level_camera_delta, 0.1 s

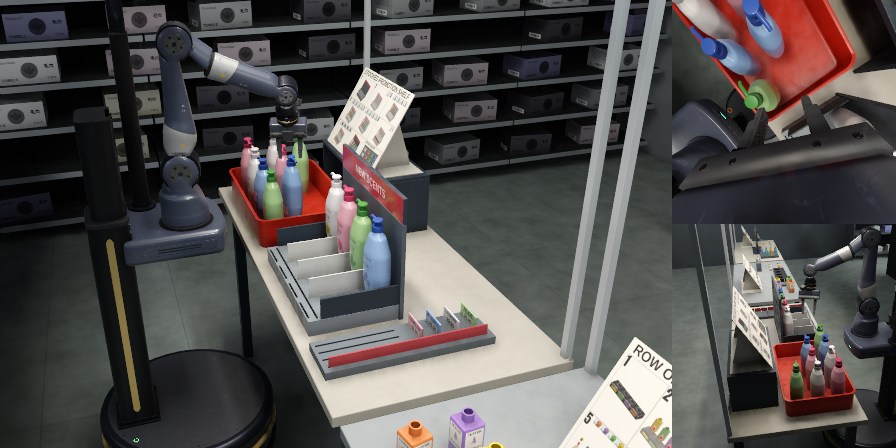R -148 719 2041, 1 96 28, 100 -1 0, 50. Base. Camera 1799, 0 43 90, 100 1 0

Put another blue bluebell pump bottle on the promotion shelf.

R469501542491482500500 B500500500
